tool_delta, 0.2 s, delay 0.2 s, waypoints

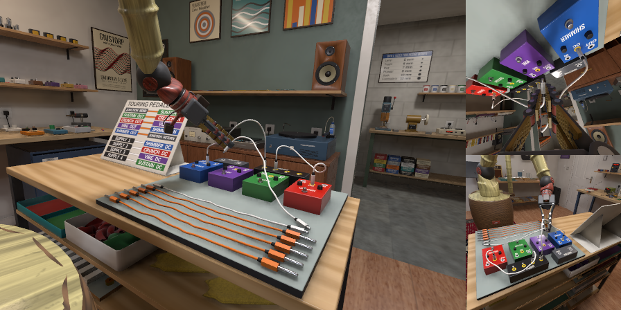R -13 107 723, 67 62 41, -42 -14 90, 9. Camera 253, 1 20 98, 100 -4 0

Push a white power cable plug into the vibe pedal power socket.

R498498544498480480491
